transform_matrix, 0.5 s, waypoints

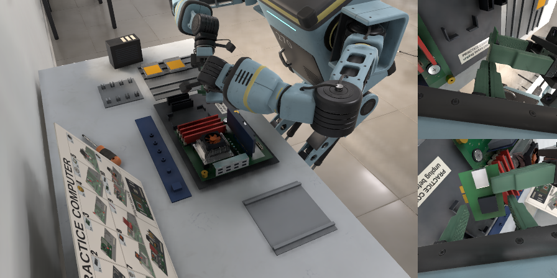R 455 32 103, 30 64 -70, 29 64 71, 64. L 435 67 115, -29 -64 -71, -30 -64 70, 1. Base. Camera 811 910 732, -29 -69 -66, -92 40 -2
right matrix: -0.909 0.290 0.300 0.455 0.417 0.642 0.644 0.032 -0.006 0.710 -0.704 0.103; gripper: 0.064
left matrix: 0.908 -0.302 -0.289 0.435 -0.418 -0.643 -0.641 0.067 0.008 0.703 -0.711 0.115; gripper: 0.001
base: 0.000 0.000 0.000

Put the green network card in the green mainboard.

right matrix: -0.909 0.290 0.300 0.450 0.417 0.641 0.644 0.021 -0.006 0.711 -0.703 0.115; gripper: 0.066
left matrix: 0.909 -0.301 -0.289 0.435 -0.417 -0.644 -0.641 0.067 0.007 0.703 -0.711 0.115; gripper: 0.000
